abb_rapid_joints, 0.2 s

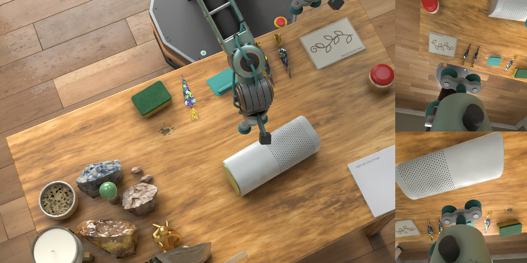R joints 109 -1 8 54 13 -54 -14, 705 -209 891, 0 0 -100, 14 -99 0, 40. L joints 134 -4 48 89 45 -44 5, 530 2 1034, 0 0 -100, 0 -100 0, 40. Torso joints 660. Camera 1210 -466 2412, -33 8 -94, 38 92 -6
T_ROB_R: MoveAbsJ [109.2,-1.4,8.3,54.5,12.6,-54.4,-14.3], vmax, fine, tool0;
T_ROB_R: g_MoveTo 40.0;
T_ROB_L: MoveAbsJ [133.7,-4.2,47.8,88.9,44.5,-44.4,4.7], vmax, fine, tool0;
T_ROB_L: g_MoveTo 40.0;
Set_torso [660.0];

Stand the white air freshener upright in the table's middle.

T_ROB_R: MoveAbsJ [108.6,-1.2,8.0,53.2,12.4,-54.4,-14.5], vmax, fine, tool0;
T_ROB_L: MoveAbsJ [133.7,-4.2,47.8,88.8,44.5,-44.4,4.7], vmax, fine, tool0;
